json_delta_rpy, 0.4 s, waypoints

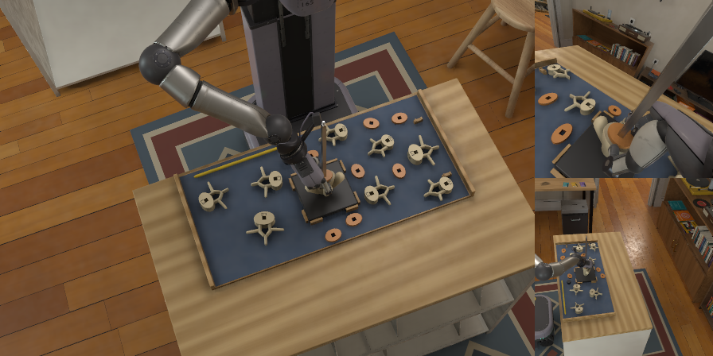R 477 -114 888, -12 42 -90, 99 2 -12, 26, tips 14 12 91, 13 64 91, 5 37 56, -9 35 50. Base. Camera 1181 -386 2475, -43 8 -90, 33 94 -7

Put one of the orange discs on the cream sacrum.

{"arm": {"position": {"x": 0.4, "y": -3.6, "z": 4.1}, "rotation": {"roll": 0.0, "pitch": 0.0, "yaw": -0.2}, "grip": 0.33, "thumb": {"thumb_x": -0.5, "thumb_y": 0.6, "thumb_z": -0.5}, "index": {"index_x": -0.7, "index_y": 4.3, "index_z": 0.3}, "middle": {"middle_x": 0.0, "middle_y": -0.4, "middle_z": 5.5}, "ring": {"ring_x": 0.0, "ring_y": -1.4, "ring_z": 5.9}}, "base": {"forward": -0.1, "left": 0.1, "turn_left": 0.0}}
